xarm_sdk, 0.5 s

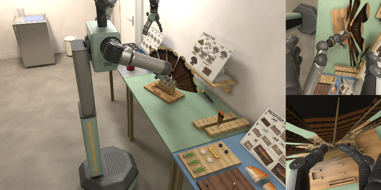R 597 131 151, 67 25 -69, 15 -97 -20, 20, tips 0 -19 145, 23 101 131, 0 18 147, -23 99 132. L 480 201 562, 0 -1 -100, 99 16 -1, 126, tips 0 76 145, 23 -74 147, 0 -74 147, -23 -74 147. Base. Camera -165 -1463 1120, 27 79 -54, 95 -31 1
right.set_servo_cartesian([597.1, 130.6, 151.5, -164.1, -43.8, -2.1])
right.set_gripper_position(132)
right.move_thumb(0.0, -19.3, 145.3)
right.move_index(23.0, 101.2, 130.5)
right.move_middle(0.0, 18.0, 146.9)
right.move_ring(-23.0, 99.1, 132.4)
left.set_servo_cartesian([479.6, 201.1, 562.2, -179.7, 0.2, 99.1])
left.set_gripper_position(850)
left.move_thumb(0.0, 75.7, 144.9)
left.move_index(23.0, -74.1, 146.5)
left.move_middle(0.0, -74.1, 146.5)
left.move_ring(-23.0, -74.1, 146.5)
base.move(0.0, 0.0, 0.0)

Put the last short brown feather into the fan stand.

right.set_servo_cartesian([572.3, 92.8, 163.1, -164.7, -44.0, -2.1])
right.set_gripper_position(135)
right.move_thumb(0.0, -19.5, 145.2)
right.move_index(23.0, 102.8, 129.0)
right.move_middle(0.0, 18.6, 146.8)
right.move_ring(-23.0, 103.1, 128.4)
left.set_servo_cartesian([479.5, 201.0, 562.2, -179.7, 0.2, 99.1])
